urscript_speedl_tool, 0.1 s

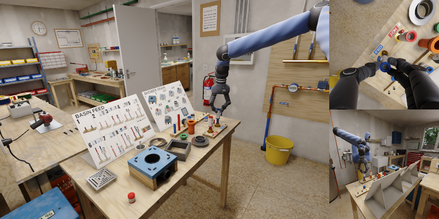R 325 419 1059, -2 100 4, -100 -3 8, 14, tips 0 -19 176, 15 18 177, -15 17 178. Base. Camera 560, -2 35 94, 100 7 0

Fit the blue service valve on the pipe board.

speedl(in_tool([0.002, 0.000, 0.025, 0.00, 0.00, 0.00]), a=5)
rq_move(255)
set_thumb([0.000, 0.000, 0.000])
set_index([0.000, 0.000, 0.000])
set_middle([0.000, 0.000, 0.000])
set_base([0.000, 0.000, 0.00])
